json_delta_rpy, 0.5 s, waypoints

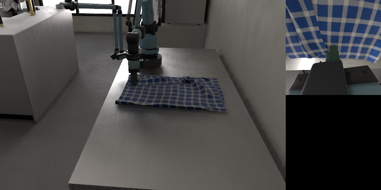R 201 -264 31, 0 0 -100, 81 -58 0, 0. Camera 1011 -885 540, -67 56 -49, 64 77 0

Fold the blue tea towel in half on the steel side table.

{"arm": {"position": {"x": -22.4, "y": 12.5, "z": 13.9}, "rotation": {"roll": 0.0, "pitch": 0.0, "yaw": 4.0}, "grip": 0.43}}
